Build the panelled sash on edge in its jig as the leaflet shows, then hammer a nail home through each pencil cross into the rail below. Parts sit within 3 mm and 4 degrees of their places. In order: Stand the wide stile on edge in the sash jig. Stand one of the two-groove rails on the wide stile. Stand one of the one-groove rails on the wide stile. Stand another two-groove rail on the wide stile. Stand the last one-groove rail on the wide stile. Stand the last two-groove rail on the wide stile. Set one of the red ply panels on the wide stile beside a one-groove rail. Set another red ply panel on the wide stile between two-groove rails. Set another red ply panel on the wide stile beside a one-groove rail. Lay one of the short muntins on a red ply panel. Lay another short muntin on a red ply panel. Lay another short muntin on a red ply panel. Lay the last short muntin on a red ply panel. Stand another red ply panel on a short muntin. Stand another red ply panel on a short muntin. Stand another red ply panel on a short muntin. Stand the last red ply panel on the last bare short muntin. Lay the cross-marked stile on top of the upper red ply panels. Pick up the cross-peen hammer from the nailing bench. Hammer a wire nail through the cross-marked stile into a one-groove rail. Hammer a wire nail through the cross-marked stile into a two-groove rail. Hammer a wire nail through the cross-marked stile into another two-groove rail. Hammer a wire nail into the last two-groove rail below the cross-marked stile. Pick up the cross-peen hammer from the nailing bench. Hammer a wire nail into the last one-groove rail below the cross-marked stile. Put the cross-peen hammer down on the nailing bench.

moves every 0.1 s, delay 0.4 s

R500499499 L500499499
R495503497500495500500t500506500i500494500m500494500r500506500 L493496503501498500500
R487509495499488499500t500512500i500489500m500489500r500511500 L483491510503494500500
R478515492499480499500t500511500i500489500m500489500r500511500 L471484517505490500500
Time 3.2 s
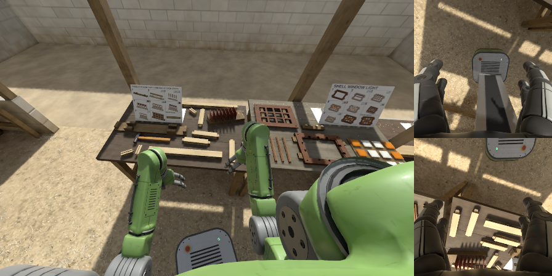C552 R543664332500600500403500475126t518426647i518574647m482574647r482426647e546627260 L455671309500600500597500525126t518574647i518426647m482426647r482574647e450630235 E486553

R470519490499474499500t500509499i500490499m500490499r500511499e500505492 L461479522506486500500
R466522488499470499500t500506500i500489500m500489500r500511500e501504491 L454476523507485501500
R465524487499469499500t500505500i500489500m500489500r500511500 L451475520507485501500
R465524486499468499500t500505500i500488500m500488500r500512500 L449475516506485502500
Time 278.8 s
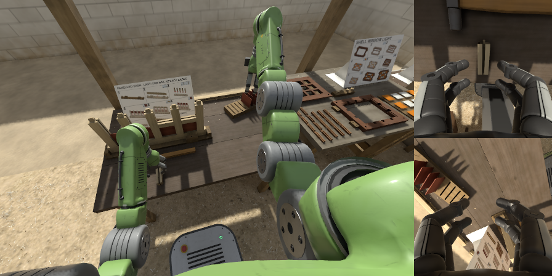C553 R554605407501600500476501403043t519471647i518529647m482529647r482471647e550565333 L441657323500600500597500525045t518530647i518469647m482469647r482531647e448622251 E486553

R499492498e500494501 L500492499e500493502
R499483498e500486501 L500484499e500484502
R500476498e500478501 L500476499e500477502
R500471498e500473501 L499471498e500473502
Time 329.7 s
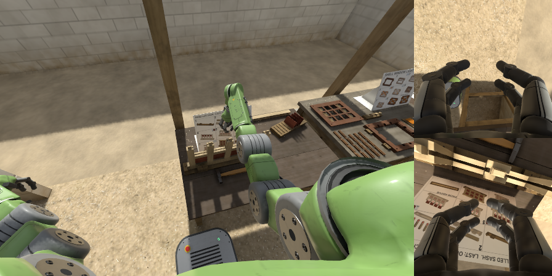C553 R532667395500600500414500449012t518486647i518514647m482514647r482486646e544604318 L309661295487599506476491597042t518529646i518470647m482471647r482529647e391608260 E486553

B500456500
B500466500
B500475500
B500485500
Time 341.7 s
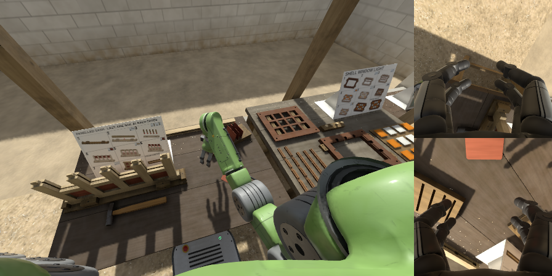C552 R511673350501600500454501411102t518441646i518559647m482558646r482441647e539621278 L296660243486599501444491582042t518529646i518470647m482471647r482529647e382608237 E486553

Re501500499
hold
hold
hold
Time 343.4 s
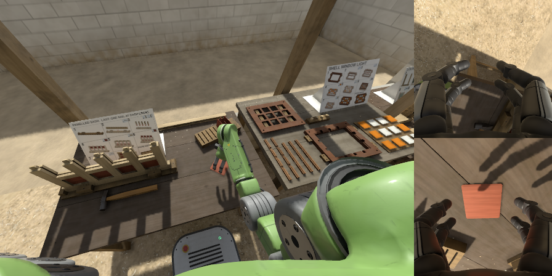C552 R521684351499600501452500412102t518441646i518559647m482558646r482441647e538625279 L294659245484599502444489582042t518529646i518470647m482471647r482529647e378608240 E486553

hold
hold
hold
hold
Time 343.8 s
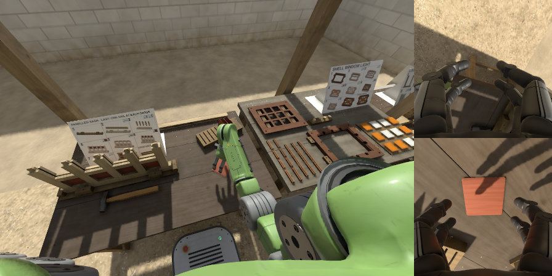C553 R524685349500600500452500412102t518441646i518559647m482558646r482441647e544624273 L297661243485599501444491582042t518529646i518470647m482471647r482529647e383609235 E486553

hold
R501510499
R501520499500500500500
R500523499
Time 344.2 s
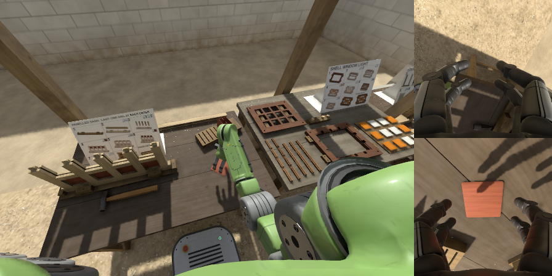C552 R523685350500600500452500412102t518441646i518559647m482558646r482441647e542624275 L296660243485599501444491582042t518529646i518470647m482471647r482529647e381608237 E486553

R499519500
R500516500
R500513500
R501510499
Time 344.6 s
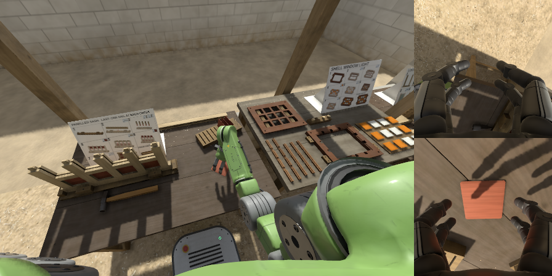C552 R523690350500600500452500412102t518441646i518559647m482559646r482441647e542626276 L296660243485599501444490582042t518529646i518470647m482471647r482529647e382609237 E486553

R501509498
R499506494500497500500
R497502490500494500500
R495501487500493500500
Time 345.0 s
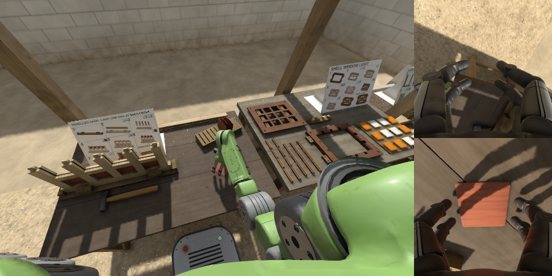C552 R522696350500600499452500412102t518441646i518559647m482559646r482441647e542628276 L296661243485599501444491582042t518529646i518470647m482471647r482529647e382608237 E486553

R495501486500493500500
R495501486500493500500m500501500
R496501485500492500500
R496501483500490500500
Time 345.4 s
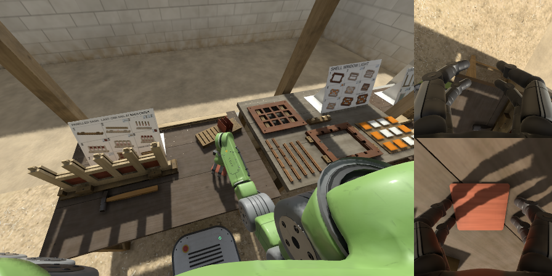C552 R521698347500600500456500410102t518441646i518559647m482558646r482440646e542629273 L296660243485599501444491582042t518529646i518470647m482471647r482529647e382609237 E486553

R495501481500489500500m500502500
R495501479500488500500
R496501478500487500500
R497501477500486500500
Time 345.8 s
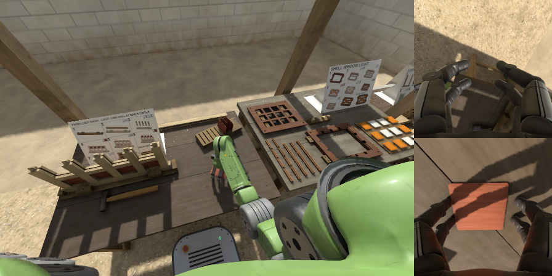C552 R519698342500600500466500406102t518441646i518559647m482558646r482440646e543629268 L296660243485599501444491582042t518529646i518470647m482471647r482529647e382609237 E486553

R499501476500486500500
R500501476500486500500
R500501477500487500500
R501501477500487500500
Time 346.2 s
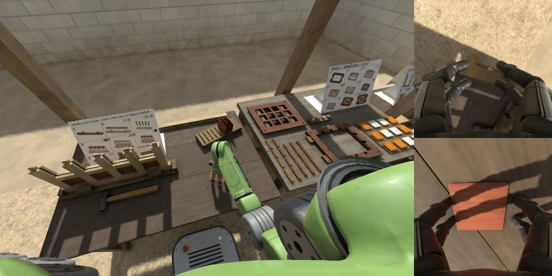C552 R516698334500600500483500401102t518441646i518559647m482560646r482441646e545629262 L296660243485599501444491582042t518529646i518470647m482471647r482529647e382609237 E486553

R502501477500486500500m500500501
R504501477500486500500
R505501477500487500500
R506501477500490500500
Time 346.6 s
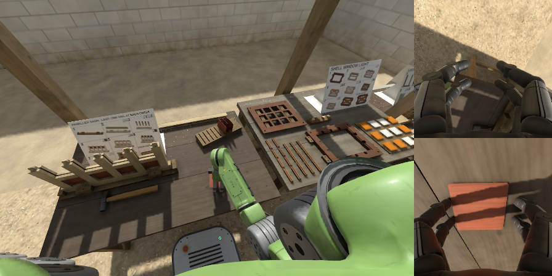C552 R516698325500600500502500400102t518441646i518559647m482560646r482441646e548628254 L296660243485599501444491582042t518529646i518470647m482471647r482529647e382609237 E486553

R506501477500492500500
R506501477m500500499e511503481 Le499498500
R506501477e512507481 Le499497500
R507501478e512506481 Le500497500
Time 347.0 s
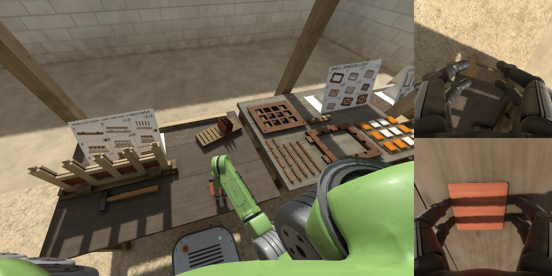C552 R517698316500600500520500402102t518441646i518559647m482559647r482441646e552627247 L296660243485599501444491582042t518529646i518470647m482471647r482529647e382608237 E486553

R507501478e513504482 Le500497500
R507501477
R507501477m500501500
R507501478
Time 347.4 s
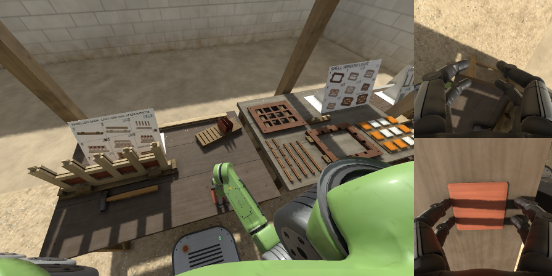C552 R519698307500600500525500403102t518441646i518559647m482558647r482441646e556628239 L296660243485599501444491582042t518529646i518470647m482471647r482529647e382607237 E486553

R506500478
R506500479
R506500481
R504501488
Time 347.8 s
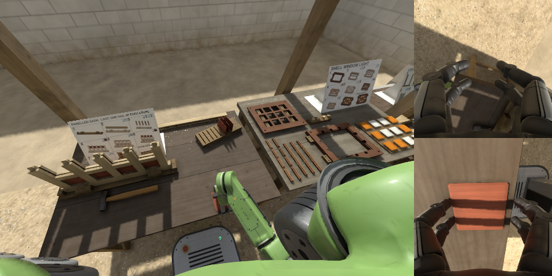C552 R521697299500600500525500403102t518441646i518559647m482559646r482440646e562627232 L296660243485599501444491582042t518529646i518470647m482471647r482529647e382607237 E486553

R502499495
R501492500
R501483501
R500478501e500496500 Le499504500
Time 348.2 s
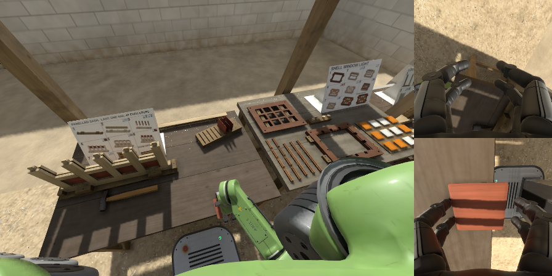C552 R523697291500600500525500403103t518441646i518559647m482559646r482440646e566625228 L296660243485599501444491582042t518529646i518470647m482471647r482529647e382607237 E486553

R500477501
R501479501
R501482501
R501490500
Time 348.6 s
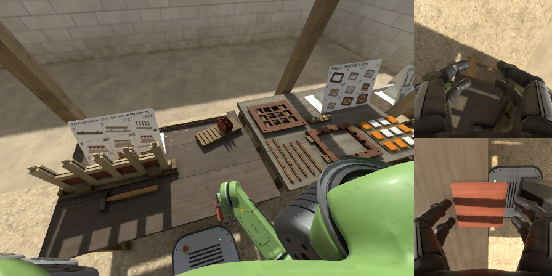C552 R524693290500600500525500403103t518441646i518559647m482559646r482441646e567623227 L296660243485599501444491582042t518529646i518470647m482471647r482529647e382607237 E486553

R500496500
hold
R501500500
B499500500
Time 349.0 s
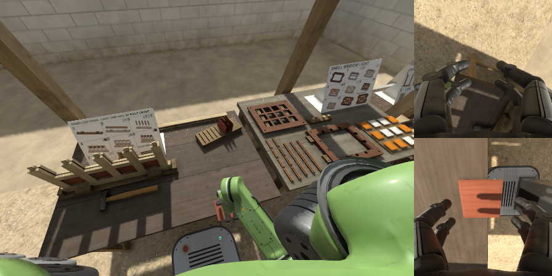C552 R523685291500600500525500403103t518441646i518559647m482559646r482441646e567622227 L296659243485599501444491582042t518529646i518470647m482471647r482529647e382608237 E486553

B493501500
B482502500
B469503500
B457505500
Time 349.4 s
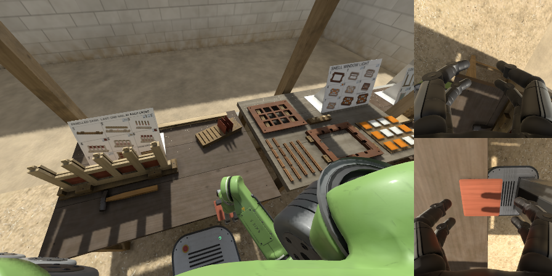C552 R523684291501600500525500403103t518441646i518559647m482559646r482441646e567622227 L296659243485599501444491582042t518529646i518470647m482471647r482529647e382608237 E486553

B447506500
B440507500
B436507501
B435508501
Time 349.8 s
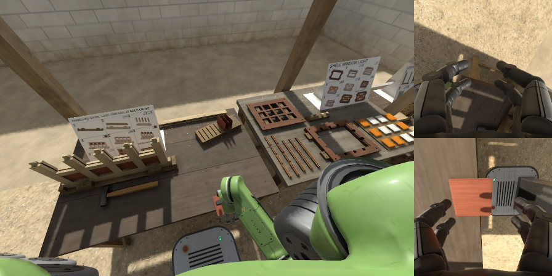C553 R524684289501600499525499403103t518441646i518559647m482559646r482441646e567622226 L296660242485599501444491582042t518529646i518470647m482471647r482529647e382607237 E486553

B438508500
B442507500
B449506500
B458505500
